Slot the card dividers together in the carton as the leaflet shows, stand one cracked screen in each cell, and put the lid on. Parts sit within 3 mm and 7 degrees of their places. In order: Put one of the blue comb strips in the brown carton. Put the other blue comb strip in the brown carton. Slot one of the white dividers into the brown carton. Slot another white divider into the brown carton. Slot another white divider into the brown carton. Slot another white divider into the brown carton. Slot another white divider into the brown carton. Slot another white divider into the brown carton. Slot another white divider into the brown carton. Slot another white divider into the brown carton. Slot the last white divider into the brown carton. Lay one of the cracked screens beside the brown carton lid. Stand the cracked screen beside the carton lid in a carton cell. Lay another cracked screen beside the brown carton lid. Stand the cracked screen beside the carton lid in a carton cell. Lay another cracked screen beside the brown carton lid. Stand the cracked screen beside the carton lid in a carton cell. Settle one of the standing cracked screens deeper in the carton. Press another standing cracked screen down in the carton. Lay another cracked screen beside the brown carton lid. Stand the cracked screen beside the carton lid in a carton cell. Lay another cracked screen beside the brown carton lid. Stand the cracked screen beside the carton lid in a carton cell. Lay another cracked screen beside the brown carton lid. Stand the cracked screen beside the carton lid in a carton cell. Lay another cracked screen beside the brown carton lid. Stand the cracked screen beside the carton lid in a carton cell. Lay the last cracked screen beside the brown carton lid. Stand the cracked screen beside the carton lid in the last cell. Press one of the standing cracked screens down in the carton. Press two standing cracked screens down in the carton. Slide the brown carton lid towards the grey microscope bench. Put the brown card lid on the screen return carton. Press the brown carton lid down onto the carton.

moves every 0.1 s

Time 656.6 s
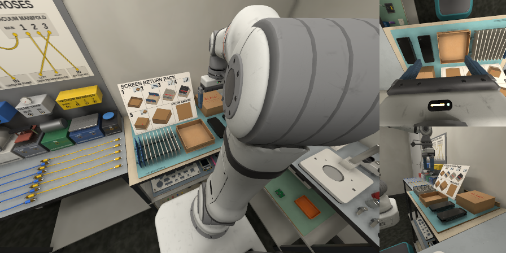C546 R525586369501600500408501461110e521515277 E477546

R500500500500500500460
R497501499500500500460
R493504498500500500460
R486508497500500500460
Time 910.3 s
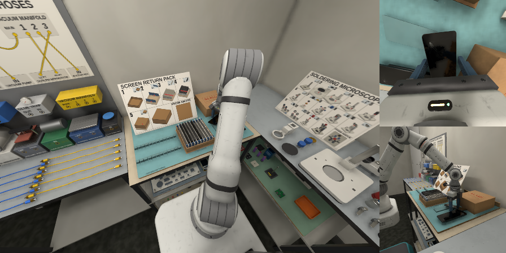C546 R547650409500600499431501572077e533535337 E477546

R500500500500500500494
hold
R500500500500500500494
R500500500500500500494
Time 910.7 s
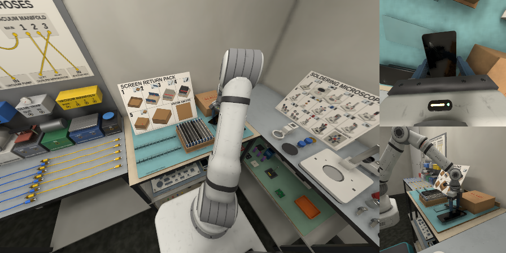C546 R547650409500600499431501572071e533535337 E477546

hold
R500500500500500500494
hold
R500500500500500500494
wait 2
R500498499
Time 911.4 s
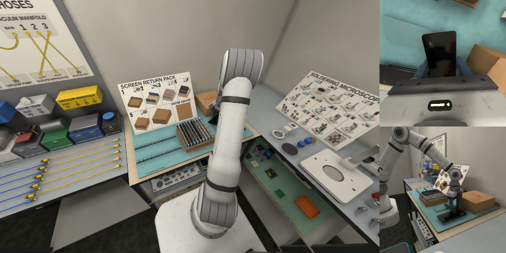C546 R547650409500600499431501572065e533535337 E477546

R501496498
R501494498
R501493498
R501492499
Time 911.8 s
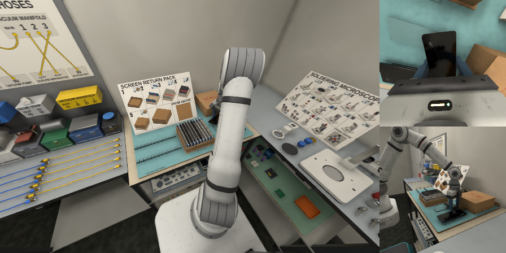C546 R547648408500600499431501572065e533534336 E477546

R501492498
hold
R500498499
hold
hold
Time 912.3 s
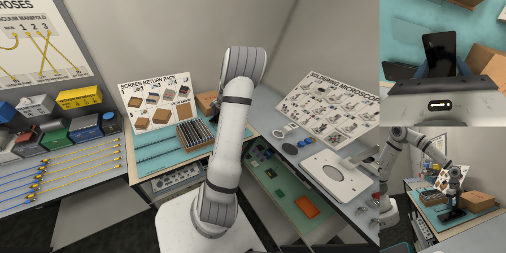C546 R548646408500600499431501572065e533533334 E477546

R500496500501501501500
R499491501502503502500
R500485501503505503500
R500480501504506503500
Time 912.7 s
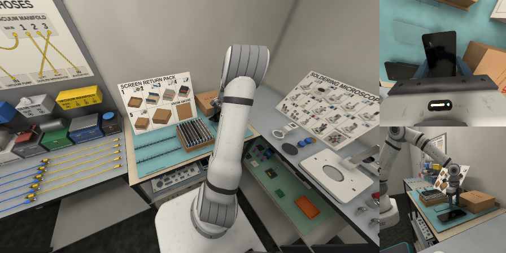C546 R547643408498600502434497575065e533532332 E477546

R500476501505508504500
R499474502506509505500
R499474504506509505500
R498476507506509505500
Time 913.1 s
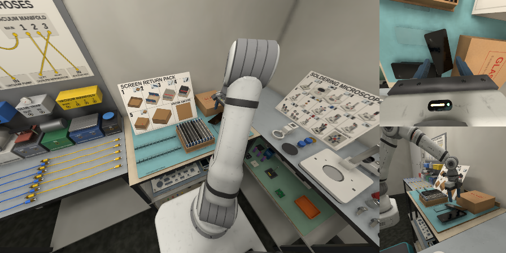C546 R547631410492599511445486582063e533528325 E477546

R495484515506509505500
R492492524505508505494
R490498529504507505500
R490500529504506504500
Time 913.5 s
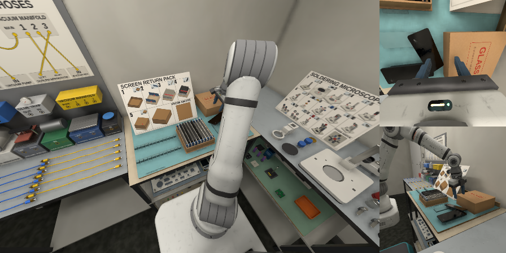C546 R544628419487597519456477587054e533529327 E477546

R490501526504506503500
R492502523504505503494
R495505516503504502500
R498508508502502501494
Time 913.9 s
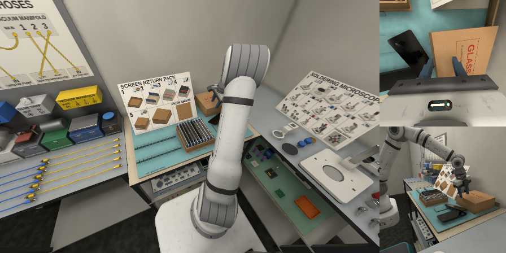C546 R541630427485596524462472588044e533532332 E477546

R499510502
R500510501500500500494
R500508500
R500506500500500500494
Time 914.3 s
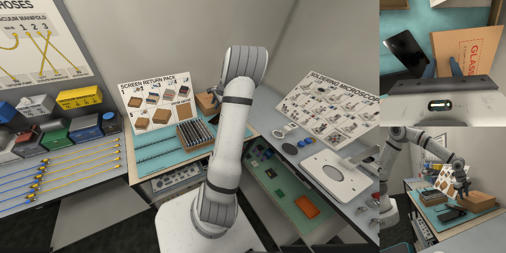C546 R541633428485596524463472588036e533533334 E477546

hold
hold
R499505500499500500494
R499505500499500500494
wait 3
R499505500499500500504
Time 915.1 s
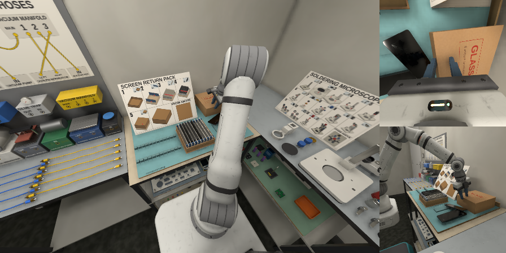C546 R541633428485595526463471588032e533533334 E477546

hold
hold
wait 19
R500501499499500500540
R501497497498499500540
